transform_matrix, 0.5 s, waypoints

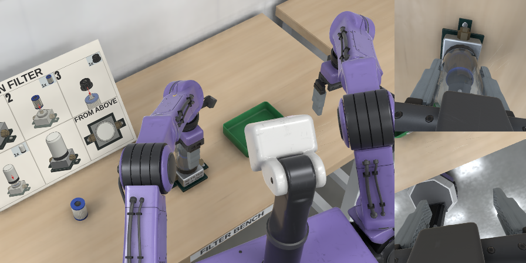R 428 -367 256, 0 0 -100, 0 -100 0, 94. L 553 -29 88, 0 0 -100, 98 18 0, 56. Base. Camera -369 321 1300, 61 -25 -75, -40 -92 -2
right matrix: 1.000 0.000 -0.001 0.428 0.000 -1.000 0.000 -0.367 -0.001 0.000 -1.000 0.256; gripper: 0.094
left matrix: -0.179 0.984 0.001 0.553 0.984 0.179 0.000 -0.029 0.000 0.001 -1.000 0.088; gripper: 0.056
base: 0.000 0.000 0.000

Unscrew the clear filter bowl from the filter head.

right matrix: 1.000 0.000 0.004 0.426 0.000 -1.000 -0.002 -0.367 0.004 0.002 -1.000 0.256
left matrix: -0.180 0.984 0.001 0.552 0.984 0.180 0.000 -0.030 0.000 0.001 -1.000 0.089; gripper: 0.070
base: 0.000 0.000 -0.001
